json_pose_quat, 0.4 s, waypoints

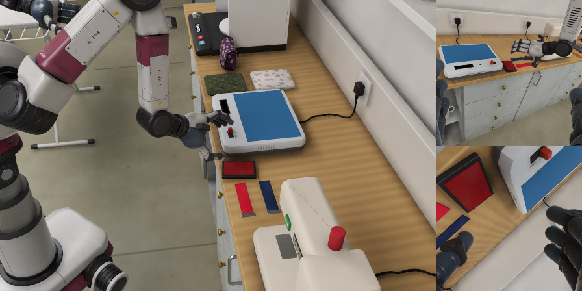R 463 -450 131, 74 -32 -59, 67 43 61, 77, tips 0 -48 145, 23 47 147, 0 47 147, -23 47 147. L 426 47 346, 22 -95 -24, -96 -25 14, 126, tips 0 76 145, 23 -74 147, 0 -74 147, -23 -74 147. Camera -337 -1046 920, 62 47 -63, 60 -80 -1
{"right": {"position": [0.463, -0.450, 0.131], "rotation": [0.442, 0.522, 0.723, 0.100], "gripper": 0.077, "thumb": [0.000, -0.048, 0.145], "index": [0.023, 0.047, 0.147], "middle": [0.000, 0.047, 0.147], "ring": [-0.023, 0.047, 0.147]}, "left": {"position": [0.426, 0.047, 0.346], "rotation": [0.419, 0.648, -0.445, 0.454], "gripper": 0.126, "thumb": [0.000, 0.076, 0.145], "index": [0.023, -0.074, 0.147], "middle": [0.000, -0.074, 0.147], "ring": [-0.023, -0.074, 0.147]}}

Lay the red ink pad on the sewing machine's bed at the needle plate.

{"right": {"position": [0.452, -0.424, 0.093], "rotation": [0.281, 0.553, 0.781, -0.075], "thumb": [0.000, -0.048, 0.144]}, "left": {"position": [0.426, 0.048, 0.346]}}
